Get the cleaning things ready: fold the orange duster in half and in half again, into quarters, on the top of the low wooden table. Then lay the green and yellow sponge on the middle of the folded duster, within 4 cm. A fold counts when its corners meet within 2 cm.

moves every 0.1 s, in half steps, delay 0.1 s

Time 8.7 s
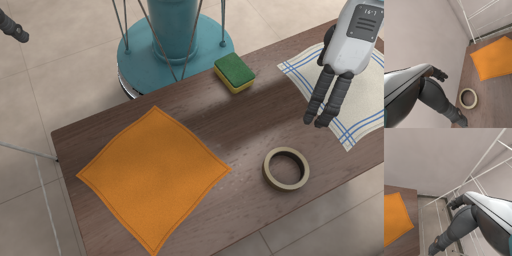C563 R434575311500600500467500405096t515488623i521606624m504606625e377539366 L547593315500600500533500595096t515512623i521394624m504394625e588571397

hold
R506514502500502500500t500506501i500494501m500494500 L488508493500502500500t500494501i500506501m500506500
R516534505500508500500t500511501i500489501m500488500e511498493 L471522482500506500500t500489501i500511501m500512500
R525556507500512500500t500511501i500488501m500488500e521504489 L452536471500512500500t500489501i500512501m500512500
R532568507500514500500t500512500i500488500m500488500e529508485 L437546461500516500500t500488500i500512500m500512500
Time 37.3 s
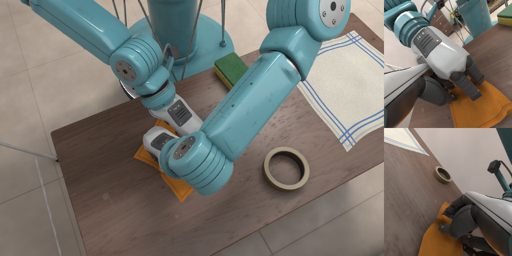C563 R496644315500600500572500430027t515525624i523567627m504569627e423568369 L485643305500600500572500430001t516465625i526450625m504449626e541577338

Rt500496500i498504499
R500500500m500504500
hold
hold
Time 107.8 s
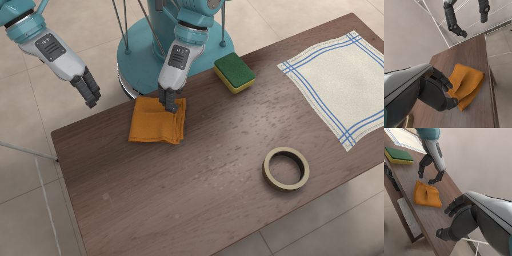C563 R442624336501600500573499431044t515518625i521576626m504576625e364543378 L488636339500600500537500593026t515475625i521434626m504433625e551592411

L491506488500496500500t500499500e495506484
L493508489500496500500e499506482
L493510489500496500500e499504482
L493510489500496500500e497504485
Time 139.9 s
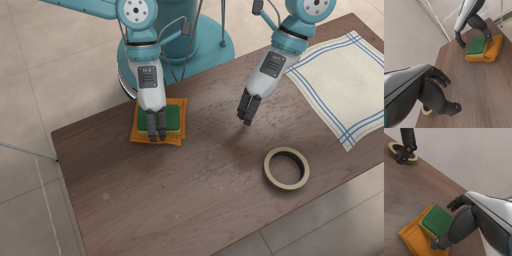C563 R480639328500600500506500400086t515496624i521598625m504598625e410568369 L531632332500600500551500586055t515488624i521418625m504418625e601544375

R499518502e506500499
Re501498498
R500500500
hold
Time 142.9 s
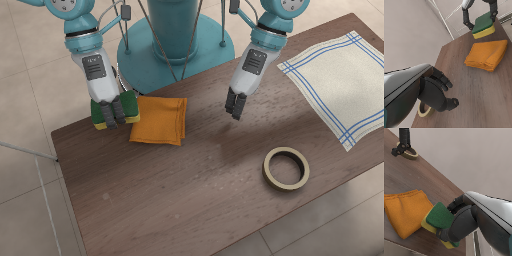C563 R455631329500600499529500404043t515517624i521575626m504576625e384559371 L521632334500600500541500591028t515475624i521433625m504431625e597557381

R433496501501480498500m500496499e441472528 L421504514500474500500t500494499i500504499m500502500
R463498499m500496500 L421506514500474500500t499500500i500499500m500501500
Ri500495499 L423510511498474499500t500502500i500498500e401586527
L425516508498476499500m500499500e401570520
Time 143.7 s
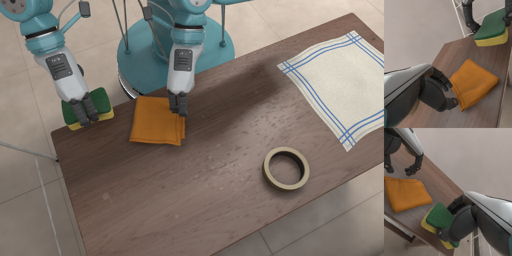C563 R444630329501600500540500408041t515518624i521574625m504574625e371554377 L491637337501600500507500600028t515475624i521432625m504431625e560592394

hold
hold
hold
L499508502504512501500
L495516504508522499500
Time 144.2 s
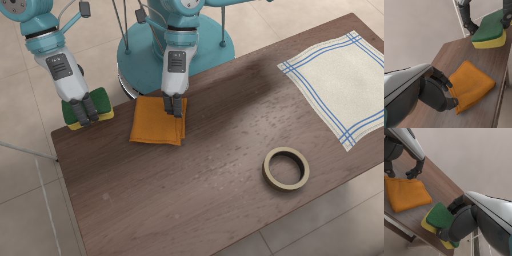C563 R444630329501600500540500408041t515518624i521574625m504574625e371554377 L489638337501600500506500600028t515475624i521432625m504431625e557593394

L495520504510526497500
L494520505508524499500
L498522503504514501500
L499520502
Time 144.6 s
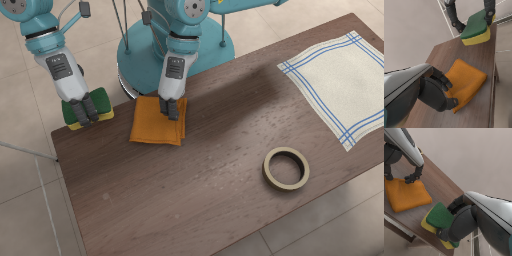C563 R444630329501600500540500408041t515518624i521574625m504574625e371554377 L488642338502600506523494597028t515475624i521432625m504431625e560592390

L500514500
hold
hold
hold
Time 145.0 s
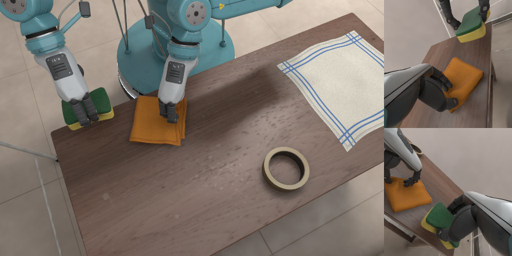C563 R444630329501600500540500408041t515518624i521574625m504574625e371554377 L488645338502600506524494597028t515475624i521432625m504431625e560592390

L500500503t500495500i500504500m500505500
hold
L501500506i500504500m500505500
L501500506t500496500i500504500m500505500
L502500504i500504500m500505500
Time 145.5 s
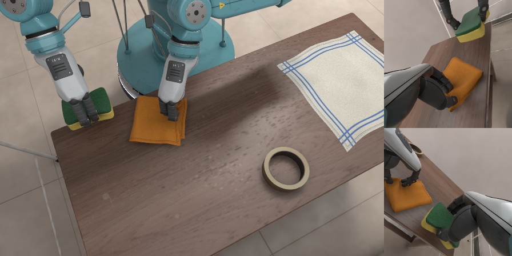C563 R444630329501600500540500408041t515518624i521574625m504574625e371554377 L488645339502600506524494597019t515470624i521436625m504437625e560592390

L502500504t500496500i500504500m500505500
L502500504t500496500i500504500m500505500
L501500506t500496500i500504500m500505500
L501500506t500496500i500505500m500505500
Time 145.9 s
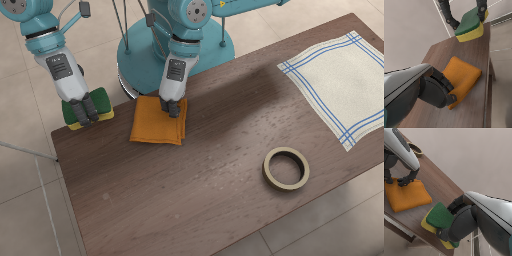C563 R444630329501600500540500408041t515518624i521574625m504574625e371554377 L488645340502600506524494597009t515466624i521441625m504443625e561592391

L502500504t500496500i500505500m500505500
Lt500496500i500505500m500505500
L502500501t500495500i500506500m500505500
Lt500495500i500506500m500506500
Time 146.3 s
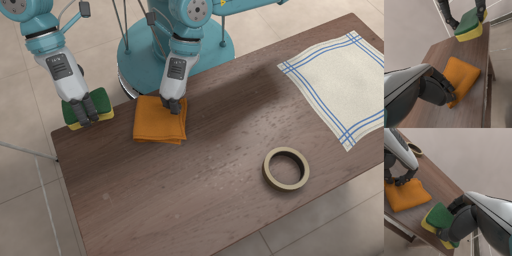C563 R444630329501600500540500408041t515518624i521574625m504574625e371554377 L488645341502600506524494597001t515463625i521445626m504449626e561592391

Lt500493499i500508498
Lt500493498m500503499
Lt501486495i499511496m500504497
Lt501480493i498514495m501506496
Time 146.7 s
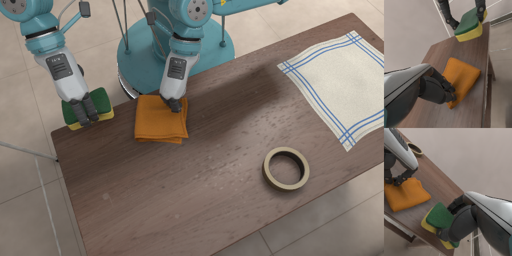C563 R444630329501600500540500408041t515518624i521574625m504574625e371554377 L488645341502600506524494597000t515463626i522448626m504451626e561591392

Lt502478492i498514494m501507496
hold
L498500499500502500500
L498500499500508500500
L498500499501512498500
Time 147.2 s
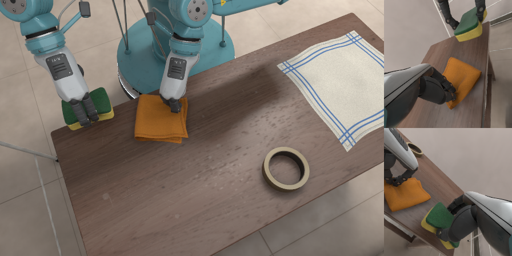C563 R444630329501600500540500408041t515518624i521574625m504574625e371554377 L488645341502600506525494597000t515462625i523450626m505451626e561591391

L496498499500514500500
L496498499500514500500
L496500499500514500500
L498500499500512500500
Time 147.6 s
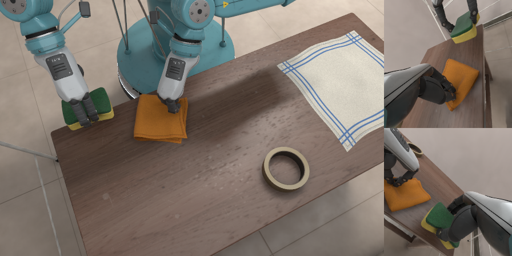C563 R444630329501600500540500408041t515518624i521574625m504574625e371554377 L488644341503600506534493594000t515462625i523450626m505451626e563591389

hold
hold
hold
L500500500
R511502496500496500500 L498500499500502500500
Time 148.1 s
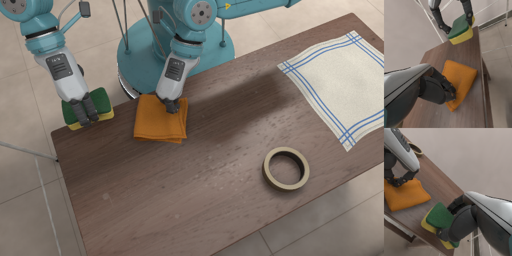C563 R444630329501600500540500408041t515518624i521574625m504574625e371554377 L487644341503600506539493592000t515462625i523450626m505451626e564590387

R534504488500488500500 L498500499500506500500e505498486
R560506481499480502500 L498500499500508500500
R577508476499476502500 L497500498502508501500
R584508474500474500500 L496500499502510501500
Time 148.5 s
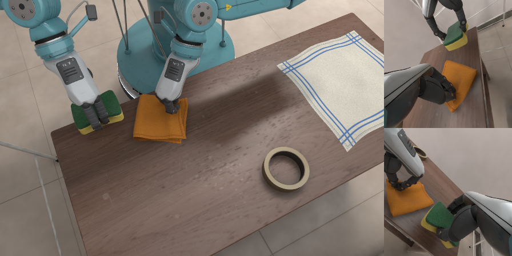C563 R451631327500600500547500412041t515518624i521574625m504574625e376554373 L487644340503600506542493591000t515462625i523450626m505451626e565590385

R586514473500476500500 L497500498500510500500
R578518477500482500500 L498500499500508500500
R561522484
R537520491
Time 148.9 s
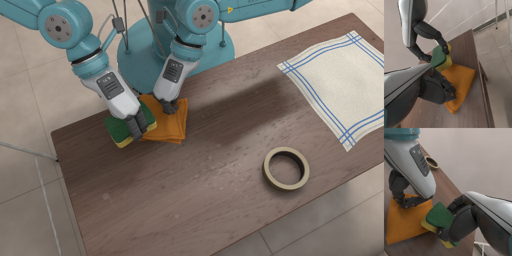C563 R468634322500600500561500421041t515518624i521574625m504574625e392554364 L486644340503600506548493588000t515462625i523450626m505451626e566589383

R517510498
hold
hold
hold
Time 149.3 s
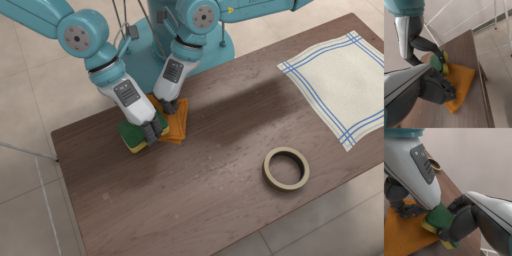C563 R473636320500600500562500421041t515518624i521574625m504574625e397556364 L486644340503600506548493587000t515462625i523450626m505451626e566589383

R500508500
R500516503
R501518506
R501516506
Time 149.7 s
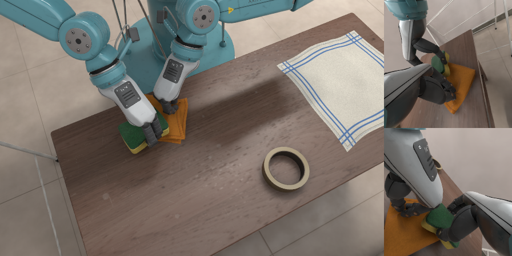C563 R473639321500600500562500421041t515518624i521574625m504574625e397557364 L486644340503600506548493587000t515462625i523450626m505451626e566589383

R499514504
R498514503
R499512502
R499508502
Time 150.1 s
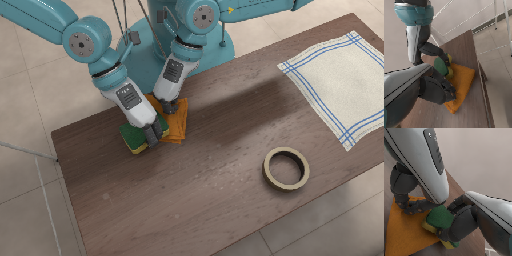C563 R473642322500600500562500421041t515518624i521574625m504574625e398559365 L486644340503600506548493587000t515462625i523450626m505451626e566589383

R500506500
hold
R500504500
hold
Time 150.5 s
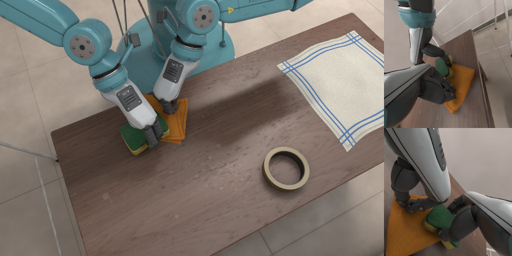C563 R473643322500600500562500421041t515518624i521574625m504574625e398560365 L486644340503600506548493587000t515462625i523450626m505451626e566589383

hold
R500500500
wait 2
L502498504503500500500t502483494i497510496m500504497
L504498508507500498500t501494497i498499499m499495499
L504496508508500496500t500507499i499486501m499483501
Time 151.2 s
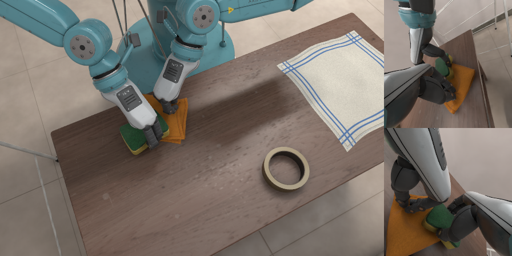C563 R473643322500600500562500421041t515518624i521574625m504574625e398560366 L487644340503600507548493587000t515462625i523450626m505451626e566589383

L504496508507500498500t501512500i499485501m500487500
L503496510507500498500t500514500i499484500m500487500
L504496508508500496500t500508500i500493499
L504496508508500496500i500498499
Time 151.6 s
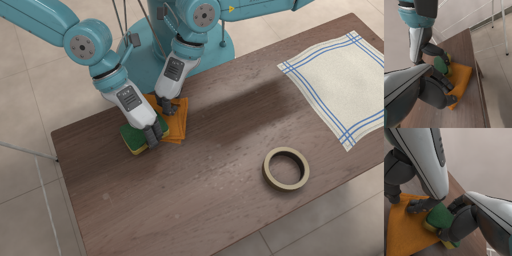C563 R473643322500600500562500421041t515518624i521574625m504574625e398560366 L488643342505599512548487587021t515471625i521435626m504436626e566589383

L504496508507500498500m500499500
L505498509
L505498509t500499500
L504500511t500499500
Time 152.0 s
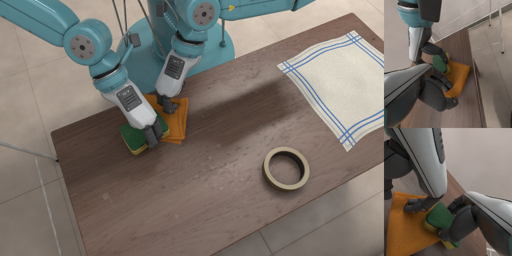C563 R473643322500600500562500421041t515518624i521574625m504574625e398560366 L488643344507598517548482586027t515474624i521432625m504432626e566589382

L504500511
L504502508
L502502507
L502494504
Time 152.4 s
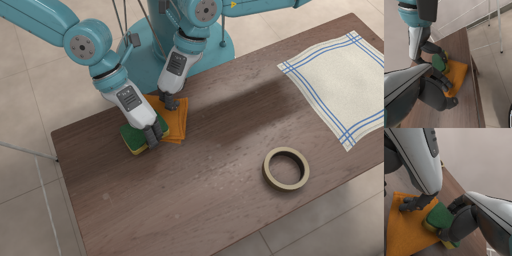C563 R473643322500600500562500421041t515518624i521574625m504574625e398560365 L489643346507598517548482586026t515474624i521432625m504432626e567588383

L502484504
L506472502497500500500
L509464502493500502500
L514462501489500504500
